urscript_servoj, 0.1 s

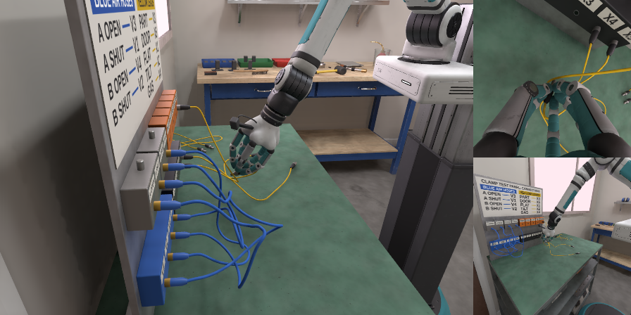R joints -32 48 101 114 -17 24, 631 280 136, 47 -2 -88, -31 -94 -15, 11, tips 0 -12 147, 13 -4 147, 7 10 146, -7 15 149, -14 -8 148. Torso joints 849. Base. Camera 638 1001 520, 1 -90 -45, -100 -1 1
servoj([-0.5616, 0.8363, 1.7591, 1.9924, -0.2995, 0.4242])
rq_move(238)
set_thumb([0.000, -0.012, 0.147])
set_index([0.013, -0.004, 0.147])
set_middle([0.007, 0.010, 0.146])
set_ring([-0.007, 0.015, 0.149])
set_little([-0.014, -0.008, 0.148])
set_torso([0.849])
set_base([0.000, 0.000, 0.0000])

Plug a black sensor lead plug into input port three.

servoj([-0.5691, 0.8188, 1.7905, 2.0163, -0.3050, 0.4233])
rq_move(255)
set_index([0.012, -0.004, 0.147])
set_ring([-0.008, 0.002, 0.144])
set_little([-0.008, 0.003, 0.144])
set_base([0.000, 0.000, -0.0002])
